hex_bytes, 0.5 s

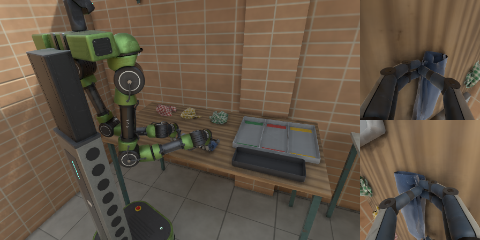R 119 736 1017, 20 88 43, -44 47 -76, 0, tips 0 -4 141, 12 6 144, -12 6 144. L -69 737 1122, 21 88 43, 44 -48 76, 0, tips 0 5 142, 12 -7 144, -12 -5 144. Base. Camera 771, -4 47 88, 100 8 0

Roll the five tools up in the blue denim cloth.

80089680C70C80C781FFA8008008008008008008008008008027127D28F27FB76DFFF800800800800800800800800800800800800
